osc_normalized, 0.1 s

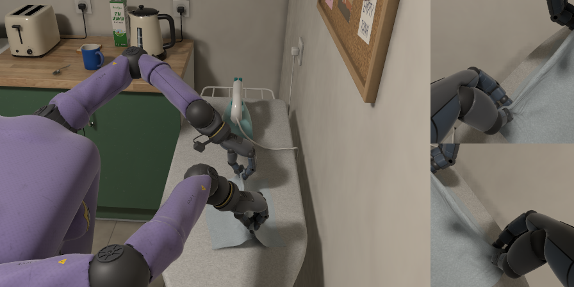R 622 92 938, 17 4 -98, 92 35 18, 0, tips 17 31 104, 26 41 106, 7 41 106. L 601 284 937, 17 -2 -99, -98 13 -17, 0, tips 18 -31 104, 26 -41 106, 7 -41 106. Camera 576 -643 1616, -5 84 -54, 100 7 1

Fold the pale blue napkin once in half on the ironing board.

[0.045, 0.005, 0.078, 0.014, -0.070, 0.057, 1.00, 0.000, 0.000, 0.000, 0.000, 0.000, 0.000, 0.000, -0.011, -0.001, 0.047, 0.003, 0.072, -0.009, -0.076, -0.054, 1.00, 0.000, 0.000, 0.000, 0.000, 0.000, 0.000, 0.000, 0.000, 0.000]
